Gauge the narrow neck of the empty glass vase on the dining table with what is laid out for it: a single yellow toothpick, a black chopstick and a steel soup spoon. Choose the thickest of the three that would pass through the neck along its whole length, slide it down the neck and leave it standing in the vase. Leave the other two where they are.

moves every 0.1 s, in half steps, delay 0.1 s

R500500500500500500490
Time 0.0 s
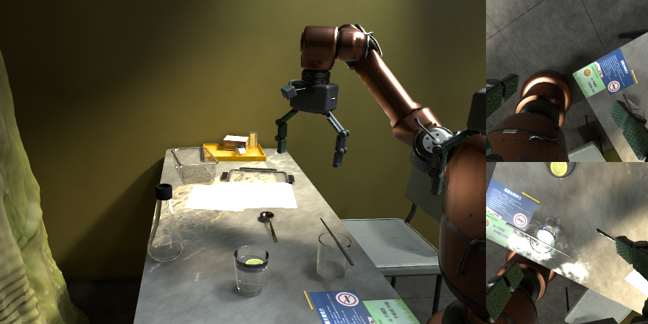C518 R539576481500600500422500562138e581513560 L597567400500600500422500562138e665540356

R503500498
R504504495500496500481e487512502
R509510488500492500500e472526506
R513516483500488500483e458540506
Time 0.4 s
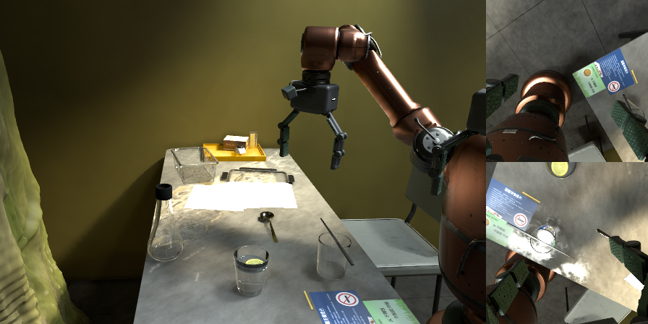C518 R540577480500600500420500561119e579515560 L597567400500600500422500562138e665540356

R517522475500484500500e454540502
R520528470500480500484e456534495
R524534465500476500500
R528538460500474500485
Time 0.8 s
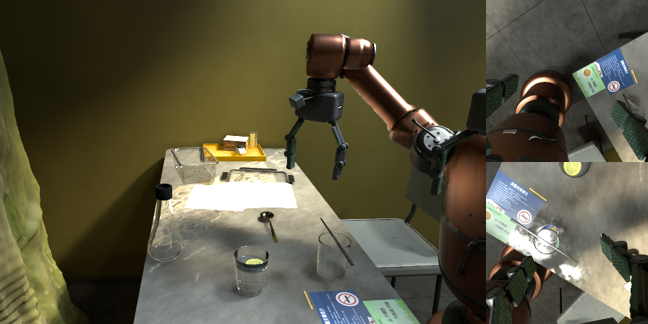C518 R543582475500600500414500551099e571521560 L597567400500600500422500562138e665540356

R530542456500470500500
R530542453500468500484
R532544452499466498500
R533544451499466498485
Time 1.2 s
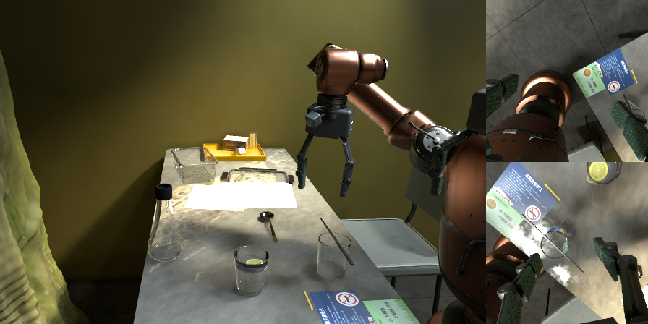C518 R548589467500600501406499533080e560530555 L597567400500600500422500562138e665540356

R535546449499466498500
R535546449500468500484
R533546451498468501500
R532542452498470501484
